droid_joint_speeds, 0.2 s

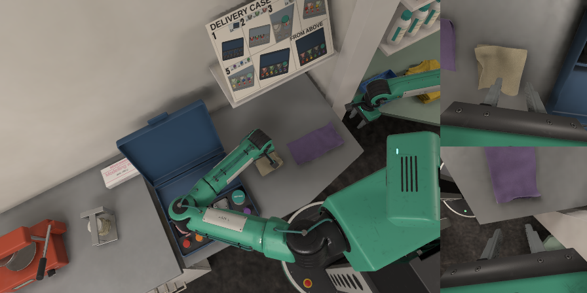R joints 75 64 -95 130 -104 73 -23, 417 -240 105, 0 14 -99, 100 0 0, 45. L joints 68 48 -88 120 68 -84 73, 471 190 77, 4 0 -100, 0 100 0, 43. Torso joints 731. Base. Camera 55 383 1365, 39 -5 -92, -43 -89 -14

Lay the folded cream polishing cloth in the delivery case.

[0.00, 0.00, 0.00, 0.00, 0.00, 0.00, 0.00, 0.59, 0.00, 0.00, 0.00, 0.00, 0.00, 0.00, 0.00, 0.61, 0.000, 0.000, 0.000, 0.00]
